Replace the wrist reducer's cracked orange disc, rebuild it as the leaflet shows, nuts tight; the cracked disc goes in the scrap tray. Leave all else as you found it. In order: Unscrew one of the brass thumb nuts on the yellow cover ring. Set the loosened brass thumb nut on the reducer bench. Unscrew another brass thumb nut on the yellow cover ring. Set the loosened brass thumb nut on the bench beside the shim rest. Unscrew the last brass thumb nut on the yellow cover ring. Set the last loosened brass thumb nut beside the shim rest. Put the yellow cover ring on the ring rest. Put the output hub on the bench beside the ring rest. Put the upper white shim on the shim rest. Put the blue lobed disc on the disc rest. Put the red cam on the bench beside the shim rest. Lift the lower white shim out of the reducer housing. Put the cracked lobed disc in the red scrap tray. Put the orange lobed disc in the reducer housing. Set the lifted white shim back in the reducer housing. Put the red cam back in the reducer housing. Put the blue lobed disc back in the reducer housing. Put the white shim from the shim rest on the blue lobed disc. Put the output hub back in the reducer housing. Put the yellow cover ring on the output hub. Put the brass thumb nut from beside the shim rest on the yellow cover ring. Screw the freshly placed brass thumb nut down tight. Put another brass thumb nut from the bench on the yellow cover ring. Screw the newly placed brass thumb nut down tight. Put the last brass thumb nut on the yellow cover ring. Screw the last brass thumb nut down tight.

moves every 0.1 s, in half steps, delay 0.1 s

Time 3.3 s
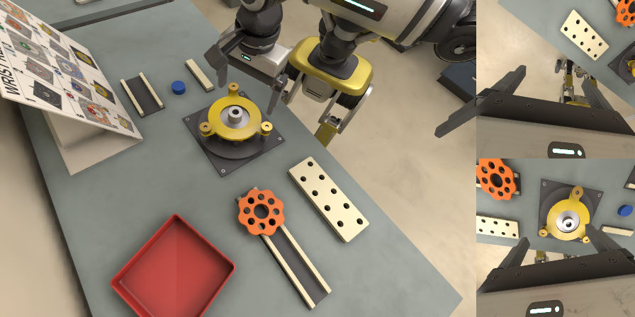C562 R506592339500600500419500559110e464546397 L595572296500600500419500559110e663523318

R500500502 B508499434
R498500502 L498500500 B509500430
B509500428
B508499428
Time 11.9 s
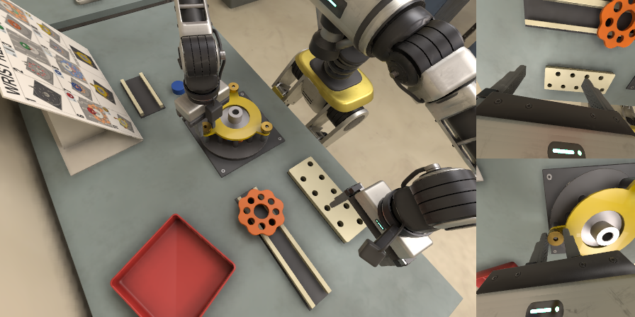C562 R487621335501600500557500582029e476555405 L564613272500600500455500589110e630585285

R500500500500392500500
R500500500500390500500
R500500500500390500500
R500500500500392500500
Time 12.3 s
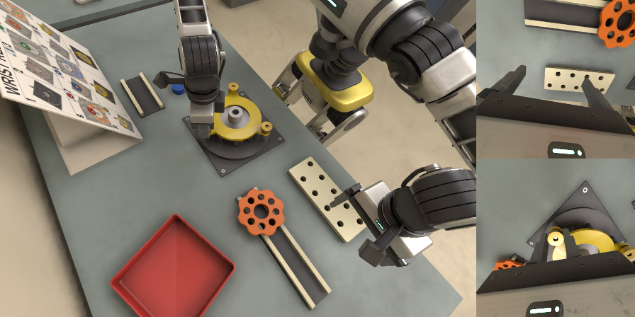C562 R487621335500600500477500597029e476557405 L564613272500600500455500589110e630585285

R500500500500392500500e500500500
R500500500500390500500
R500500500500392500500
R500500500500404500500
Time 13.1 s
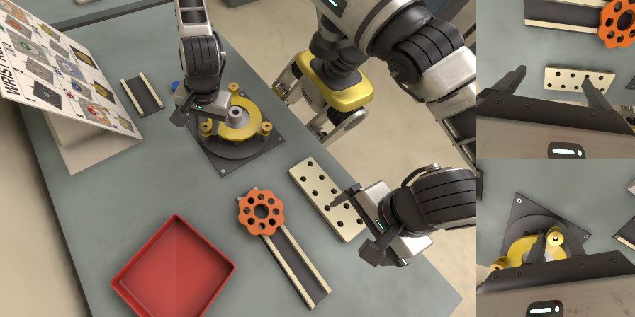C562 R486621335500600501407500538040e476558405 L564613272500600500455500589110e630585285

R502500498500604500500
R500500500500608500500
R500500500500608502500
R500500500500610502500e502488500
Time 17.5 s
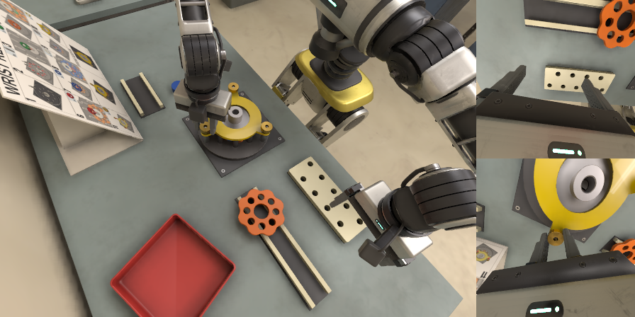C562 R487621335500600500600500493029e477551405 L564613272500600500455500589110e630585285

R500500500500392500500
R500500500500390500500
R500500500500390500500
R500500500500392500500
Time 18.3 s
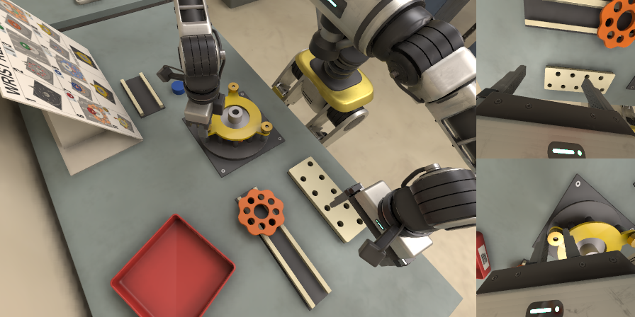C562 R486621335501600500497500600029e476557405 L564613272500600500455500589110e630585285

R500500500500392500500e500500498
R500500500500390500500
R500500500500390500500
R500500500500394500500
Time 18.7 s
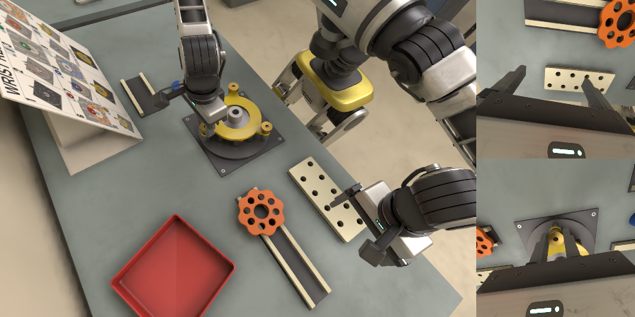C562 R486621335500600500424500565029e476557405 L564613272500600500455500589110e630585285

R500500500500404500500
R500500500500426500512
R500500500500486500500
R500500500500550500500
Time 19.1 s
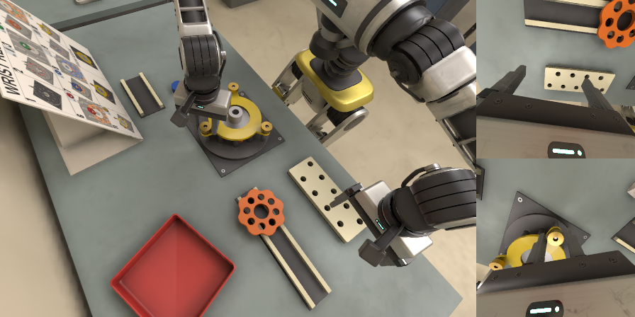C562 R486621335500600500403500524041e476559405 L564613272500600500455500589110e630585285

R500500500500588500500
R502500500500604500500
R502500500500608500500
R500500500500608500500
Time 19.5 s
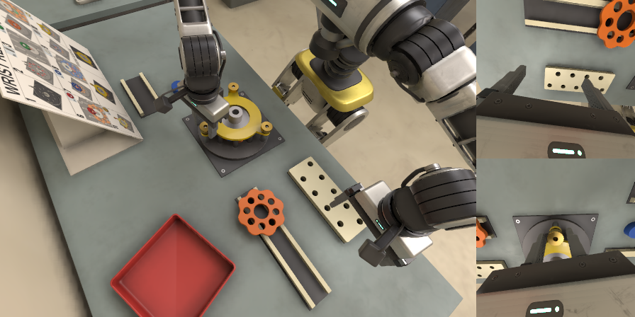C562 R487621335500600500445500583041e476558405 L564613272500600500455500589110e630585285

R500500500500608500500e502486498
R500500500500610502500
R500498500500610502500
R500500500500608500500
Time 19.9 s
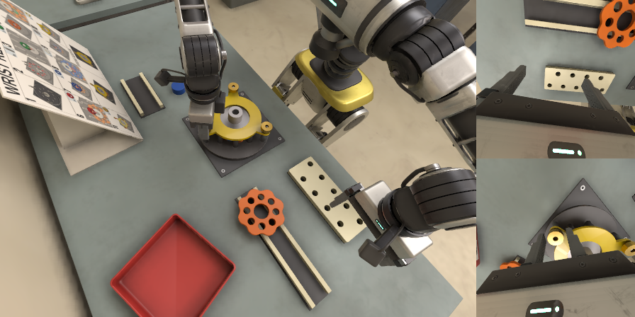C562 R487621335500600500525500597041e476555405 L564613272500600500455500589110e630585285

R500500500500608500500
R500500500500610500500
R500500500498610500500
R500500500498608500500
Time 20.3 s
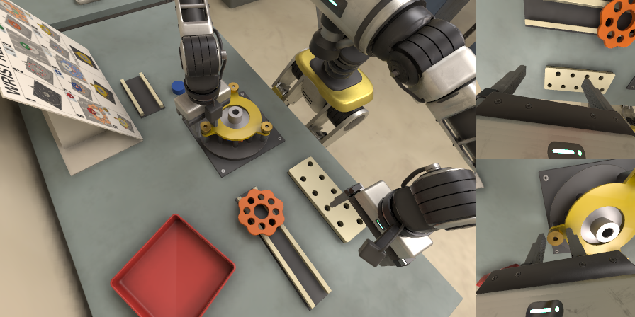C562 R487621335500600500589500546041e477553405 L564613272500600500455500589110e630585285

R500500500500608500500e504484499
R500500500500608500500
R500500500500608500500
R500500500500610500500
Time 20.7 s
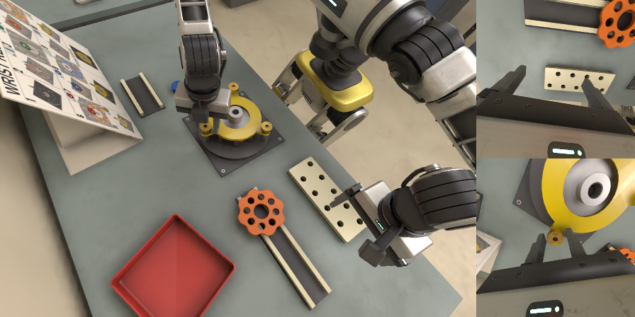C562 R487621335500600500594500466041e477551405 L564613272500600500455500589110e630585285

R500500498500610500500
R500500500500608500500
R500500500500608500500e509478496
R500498500500608500500
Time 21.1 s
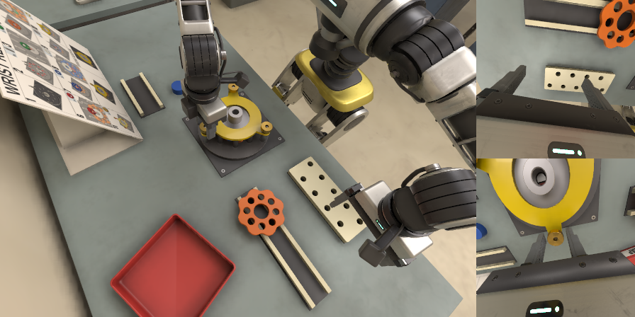C562 R487621335500600499538499407041e479547404 L564613272500600500455500589110e630585285

R500500500500608500500
R500500500500610500500
R500500500500610500500
R500500500500606500500
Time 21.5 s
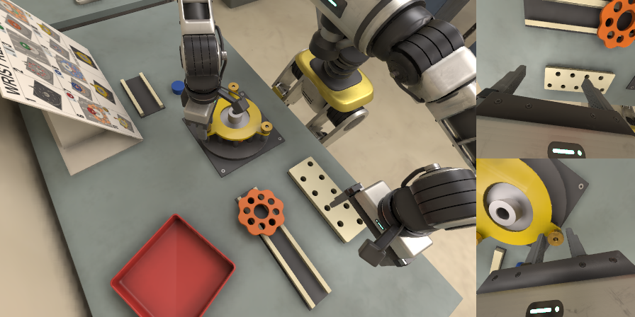C562 R487621334500600500456499410041e481543403 L564613272500600500455500589110e630585285

R500500500500596500500
R498498500500580500500
R500500502500546500500
hold
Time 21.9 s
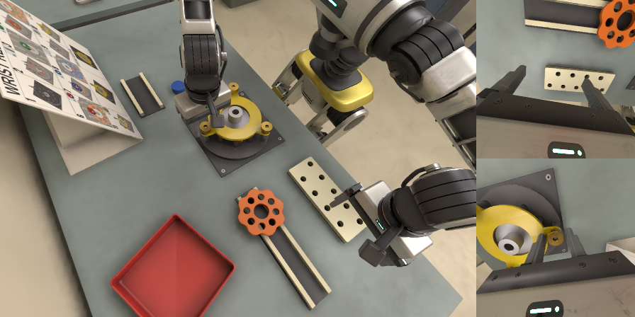C562 R487621335499600500415500448041e482540402 L564613272500600500455500589110e630585285

R500500500500502500500
hold
R500500500500494500460
R500500500500466500500
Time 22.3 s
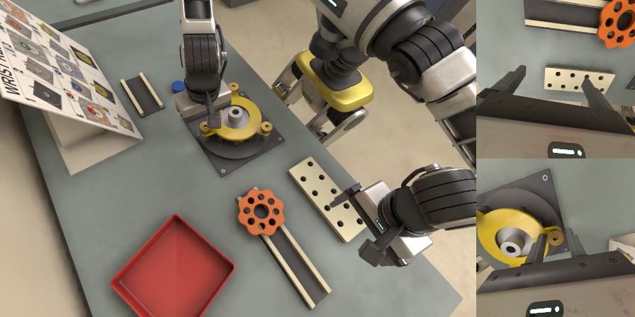C562 R487621335499600500415499447029e482540402 L564613272500600500455500589110e630585285

R500500500500434500500
R500500500500410500500
R500500500500396500500
R500500500500392500500
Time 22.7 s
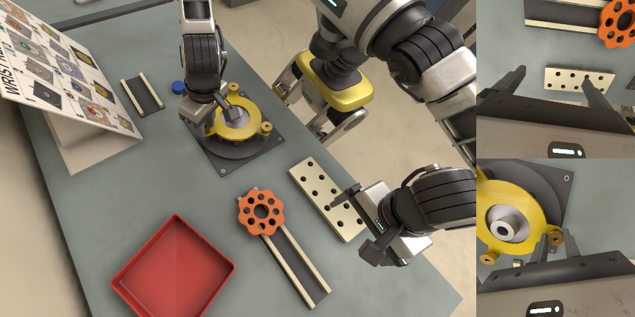C562 R487621335500600500463499407029e480544403 L564613272500600500455500589110e630585285

R500500500500392500500
R500500500500392500500
R500500500500390500500
R500500500500390500500
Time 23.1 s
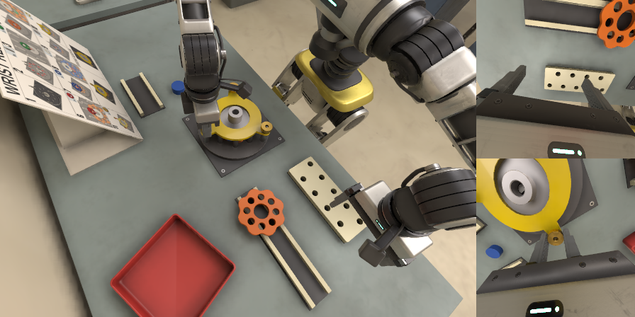C562 R487621335500600499544499410029e478548404 L564613272500600500455500589110e630585285

R500500500502392500500
R500500500500392500500e498508500
R500500500500390500500
R500500500500390500500
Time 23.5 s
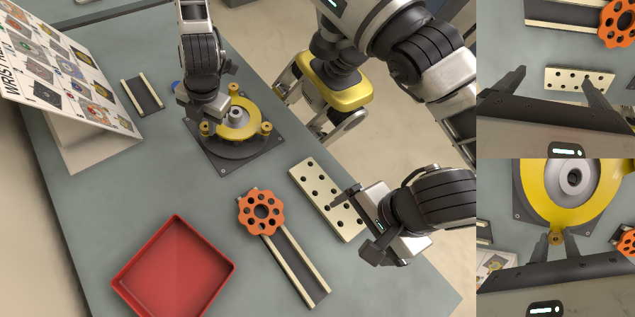C562 R487621335500600500596500472029e477550405 L564613272500600500455500589110e630585285

R500500500500392500500
R500500500500392500500
R500500500500392500500
R500500500500390500500
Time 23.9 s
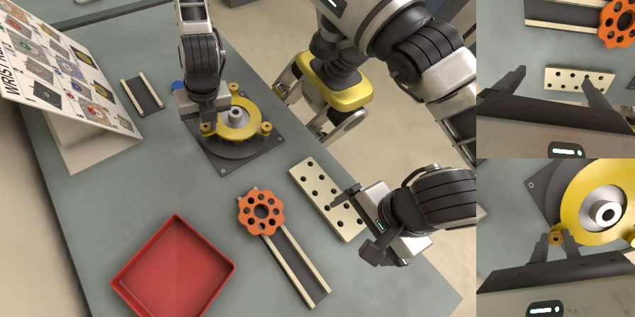C562 R487621335500600500585500552029e477554405 L564613272500600500455500589110e630585285

R500500500500390500500
R500500500500392500500
R500500500500392500500
R500500500500390500500
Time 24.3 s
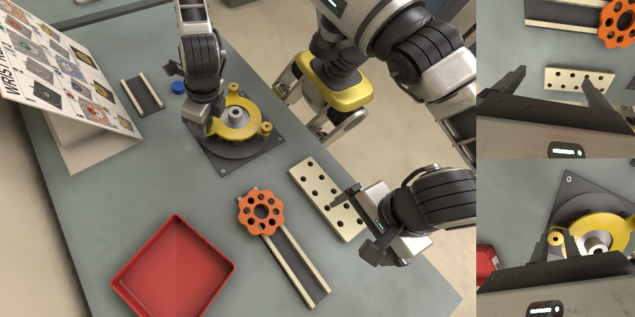C562 R487621335500600500519500598029e476556405 L564613272500600500455500589110e630585285

R500500500500390500500
R500500500500392500500e500500500
R500500500500392500500
R500500500500390500500
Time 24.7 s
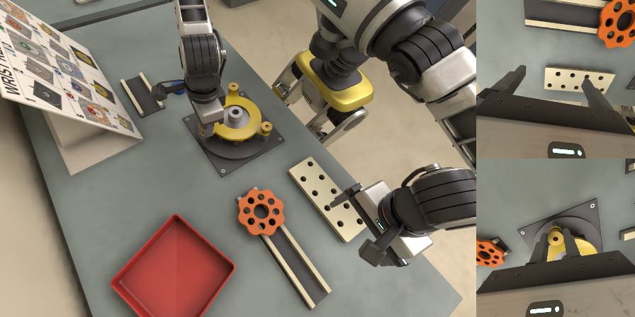C562 R487621335500600500440500580029e476557405 L564613272500600500455500589110e630585285

R500500500500392500500
R500500500500404500500
R500500500500426500511
R500500500500486500500
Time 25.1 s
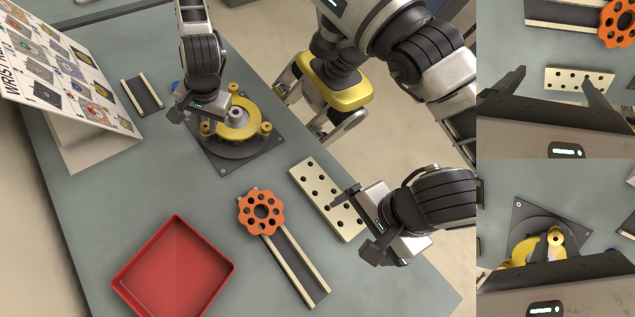C562 R487621335500600500402500521040e475559406 L564613272500600500455500589110e630585285

R500500500500550500500
R500500500500588500500
R500500500500604500500
R500500500500608500500
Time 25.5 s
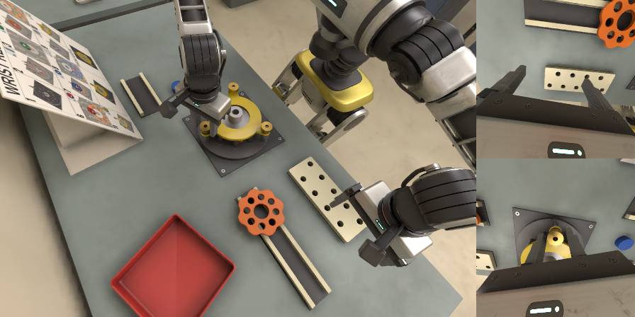C562 R486621335500600500429500570040e476558405 L564613272500600500455500589110e630585285

R500500498500608500500e502490500
R500500498500608500500
R500500500500610500500
R500500502500610500500
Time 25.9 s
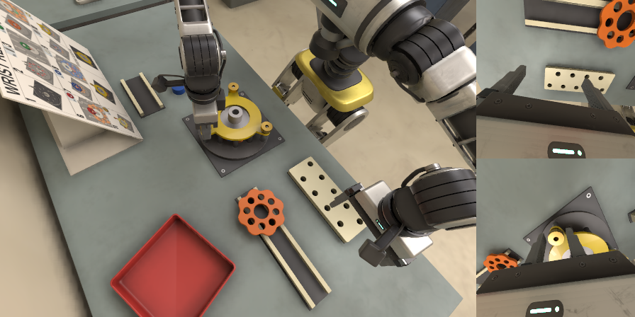C562 R487621334500600500504500600040e476556405 L564613272500600500455500589110e630585285

R500500500500608500500
R500500500500608500500e502488500
R500500500500610500500
R500500500500610500500
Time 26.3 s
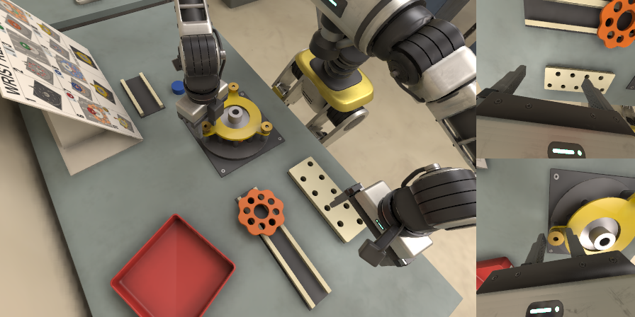C562 R487621335500600500577499564040e476554405 L564613272500600500455500589110e630585285

R500500500500608500500
R500500500500608500500
R500500500500608502500e504484501
R500500500500608502500
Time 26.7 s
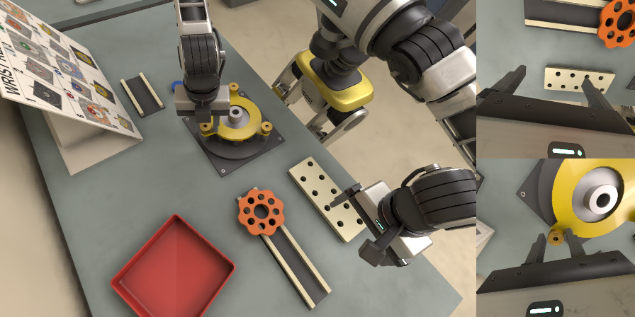C562 R486621335500600500599500486040e477552405 L564613272500600500455500589110e630585285

R502500500500610500500
R500500500500610500500
R500500500500608500500e507482497
R500500500500608500500
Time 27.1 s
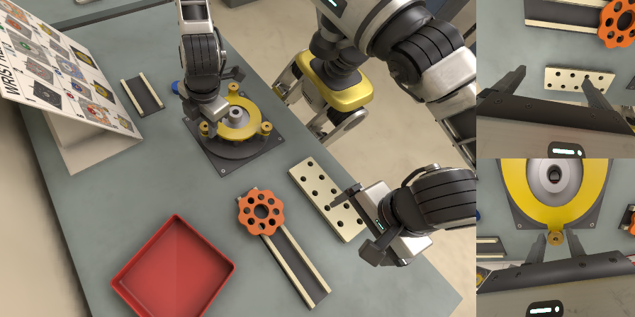C562 R487621335500600500556500417040e478548404 L564613272500600500455500589110e630585285

R500498500500608500500
R500500500500608500500
R500500500500610500500
R500500500500610500500
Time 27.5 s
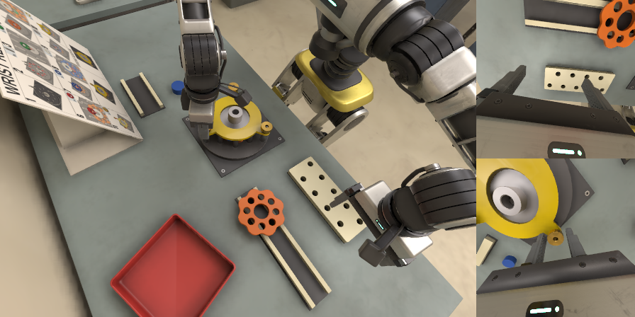C562 R487621335500600500476500403040e480545403 L564613272500600500455500589110e630585285

R500500500500606500500
R500500500500596500500e514476493
R500500500500580500500
R500498500500546500500
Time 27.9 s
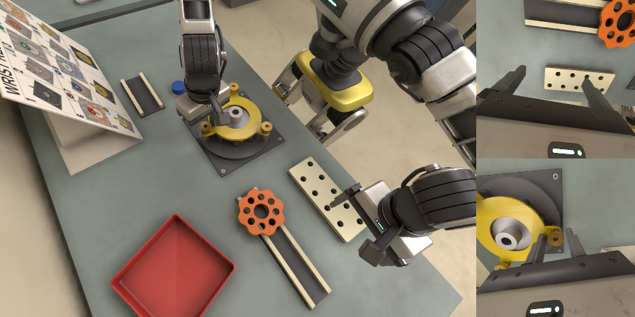C562 R487621335500600500418500443040e482540402 L564613272500600500455500589110e630585285

R500500500500514500500
R500500500500502500500
hold
R500500500500494500460
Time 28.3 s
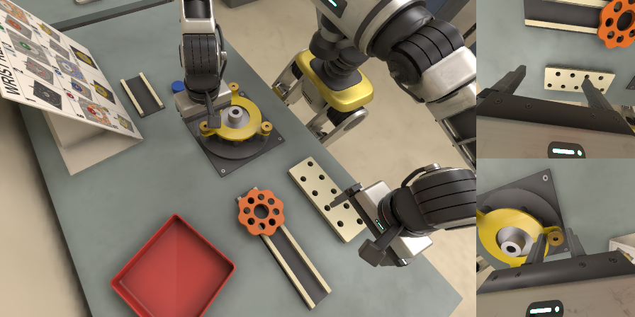C562 R487621335500600500414500449040e483540402 L564613272500600500455500589110e630585285

R500500500500466500500
R500500500500434500500
R500500500500410500500
R500500500500396500500
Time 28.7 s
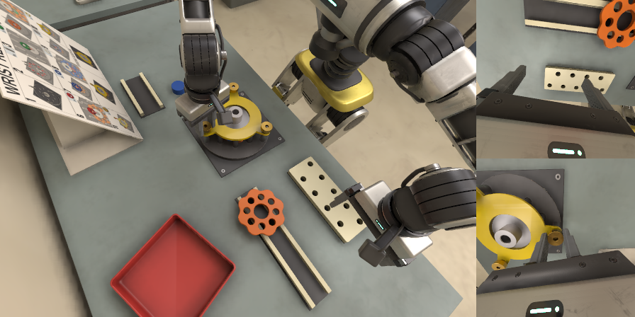C562 R487621335500600500445500417029e481542403 L564613272500600500455500589110e630585285

R500500500500392500500
R500500500500392500500
R500500500500392500500
R500500500500390500500
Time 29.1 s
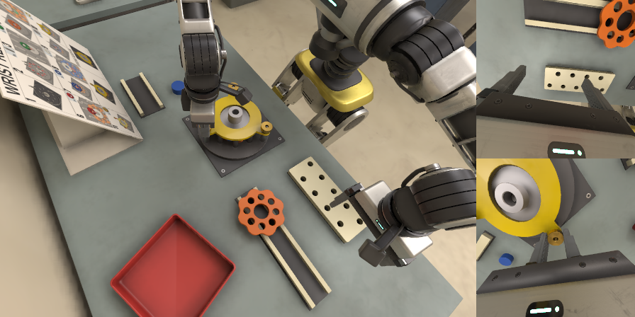C562 R487621335500600500524500403029e479547404 L564613272500600500455500589110e630585285

R500500500500390500500
R500500500500392500500
R500500500500392500500
R500500500500390500500
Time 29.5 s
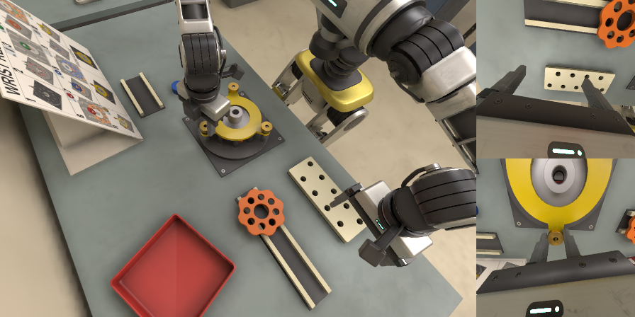C562 R487621335500600500588500453029e477550405 L564613272500600500455500589110e630585285

R500500500500390500500
R500500500500392500500
R500500500500392500500
R500500500500390500500
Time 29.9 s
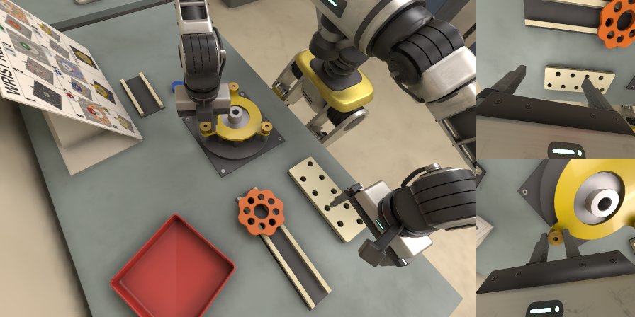C562 R487621335500600500594500533029e476553405 L564613272500600500455500589110e630585285

R500500500500390500500
R500500500500392500500e501502496
R500500500500392500500
R500500500500390500500
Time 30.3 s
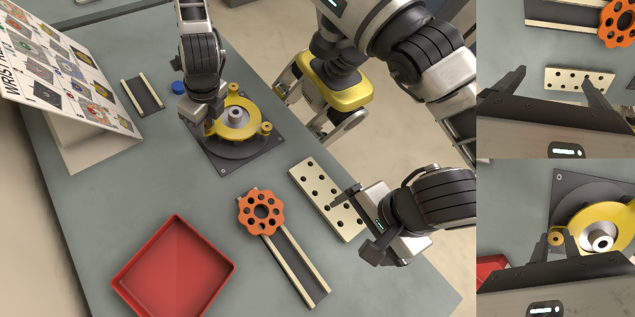C562 R487620335500600500539500592029e476555405 L564613272500600500455500589110e630585285

R500500500500390500500
R500500500500392500500
R500500500500392500500
R500500500500390500500
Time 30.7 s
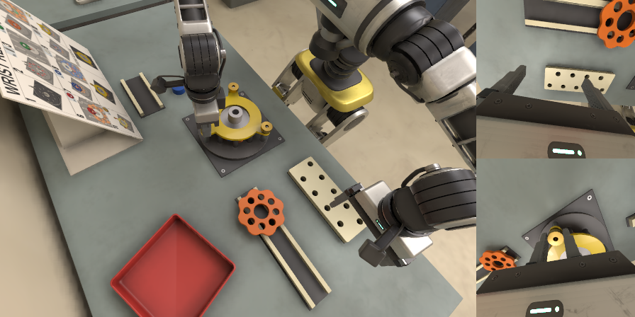C562 R486620335500600500458500591029e476557405 L564613272500600500455500589110e630585285

R500500500500390500500
R500500500500394500500
R500500500500404500500
R500500500500426500511
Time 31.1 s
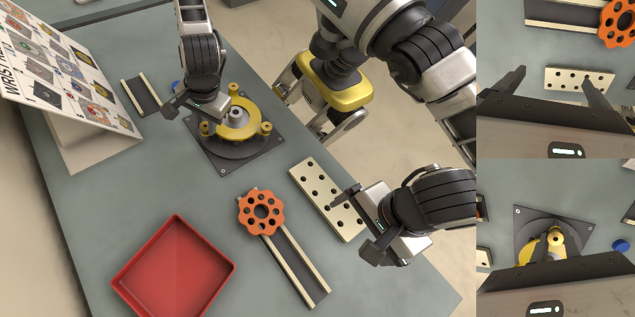C562 R487620335500600500406500533029e476559405 L564613272500600500455500589110e630585285

R500500500500486500500
R500500500500550500500
R500500500500588500500
R500500500500604500500e502486498
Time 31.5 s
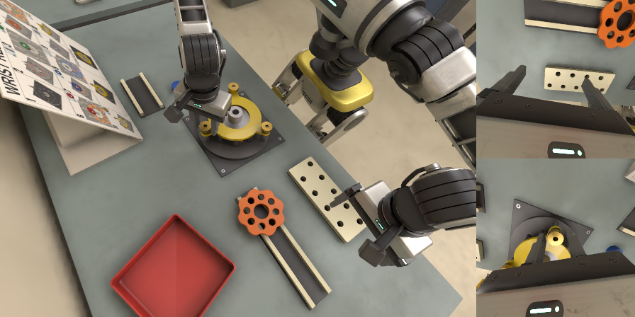C562 R486620335500600500416500554040e476559405 L564613272500600500455500589110e630585285

R500500500500608500500
R500500500500608500500
R500500500500608500500
R500500500500610500500
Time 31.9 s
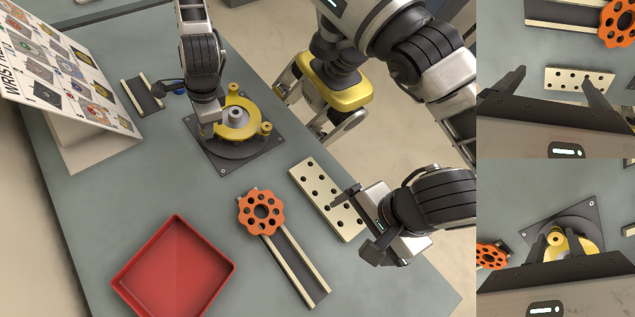C562 R486620335500600500483500599040e476556405 L564613272500600500455500589110e630585285

R502500500500610500500
R500500500500608500500
R500500500500608500500
R500500500500610500500
